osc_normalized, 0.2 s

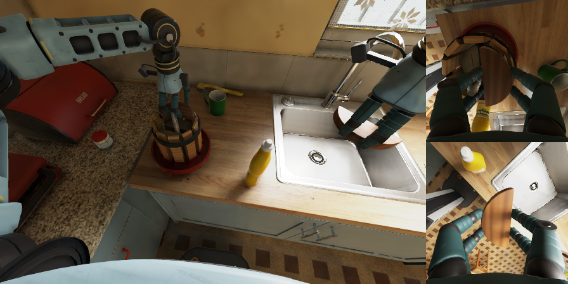R 368 -245 1250, 6 -5 -100, 74 -67 8, 41, tips 19 -28 130, 19 28 130, -19 28 130, -19 -29 131. L 522 171 1116, 0 0 -100, 99 -16 0, 40, tips 19 28 131, 19 -29 131, -19 -28 131, -19 29 131. Base. Head 7 53. Camera 127 8 1488, 59 7 -80, 12 -99 0

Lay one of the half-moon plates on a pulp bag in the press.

[0.000, 0.000, 0.000, 0.000, 0.000, 0.000, 0.54, -0.001, -0.002, 0.010, 0.000, 0.000, 0.000, 0.000, 0.000, 0.000, 0.000, 0.000, 0.000, 0.001, 0.003, -0.028, 0.000, 0.000, 0.000, 0.54, 0.000, 0.000, 0.000, 0.000, 0.000, 0.000, 0.000, 0.000, 0.000, 0.000, 0.000, 0.000, 0.000, 0.000, 0.000, 0.000, 0.000]
